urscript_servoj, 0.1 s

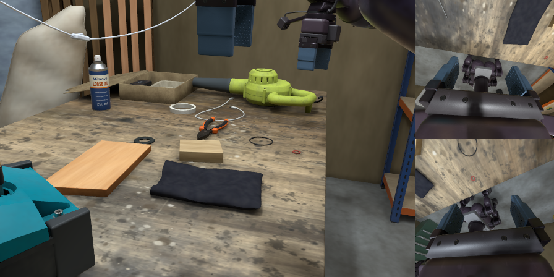R joints -15 93 73 125 -73 96 -125, 536 -420 205, 2 10 -100, -30 -95 -10, 94. L joints 148 65 -75 113 -66 97 -97, 632 71 300, 0 0 -100, 0 -100 0, 94. Torso joints 52. Camera 521 518 344, 27 -90 -35, -96 -29 2
servoj([-0.2556, 1.6226, 1.2676, 2.1900, -1.2661, 1.6749, -2.1745]) # right
rq_move(0) # right
servoj([2.5906, 1.1276, -1.3149, 1.9681, -1.1444, 1.6951, -1.6960]) # left
rq_move(0) # left
set_torso([0.052])

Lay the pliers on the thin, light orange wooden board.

servoj([-0.1551, 1.6115, 1.1483, 2.1524, -1.2807, 1.6581, -2.1224]) # right
servoj([2.5892, 1.1274, -1.3155, 1.9677, -1.1448, 1.6945, -1.6968]) # left
